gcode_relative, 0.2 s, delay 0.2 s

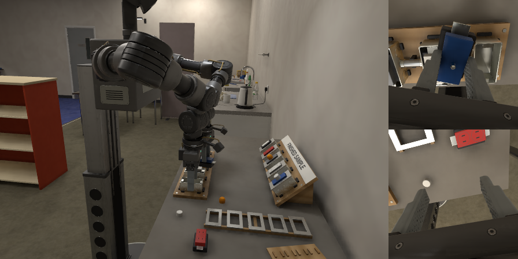R 387 -364 207, 0 0 -100, 2 -100 0, 70. L 396 -17 147, 5 0 -100, -26 -96 -2, 32. Base. Camera 500 -1132 619, -14 95 -29, 99 15 2

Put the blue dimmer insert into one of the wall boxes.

T2 G91 G1 X-16.6 Y-21.5 Z-16.9 A-0.3 B-0.2 C5.5 S21.0
